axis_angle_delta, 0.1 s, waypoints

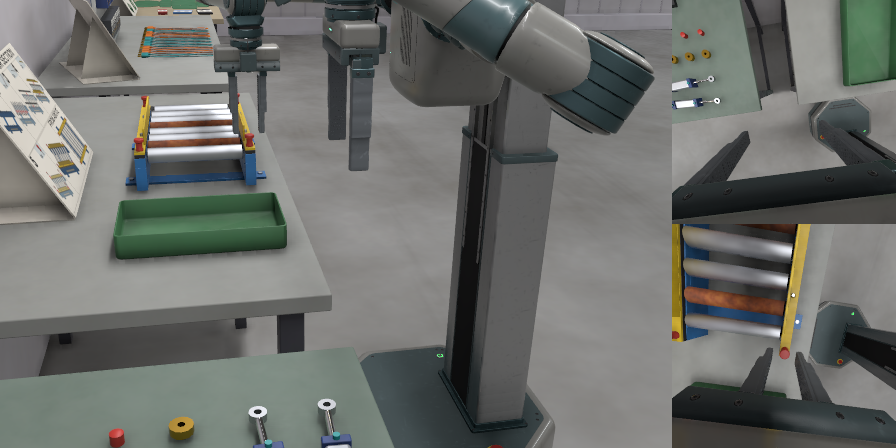R 434 -49 130, 0 0 -100, -100 0 0, 41. L 348 521 256, 0 0 -100, 0 -100 0, 128. Base. Camera 552 1462 544, -18 -90 -39, -98 19 1

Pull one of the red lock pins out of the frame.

right position: 0.0 -0.1 -1.2; rotation: -0.25 -0.14 -0.96 0.2
left position: 0.0 0.0 0.0; rotation: 0.72 -0.69 0.02 0.1
base: 0.0 0.1 0.0
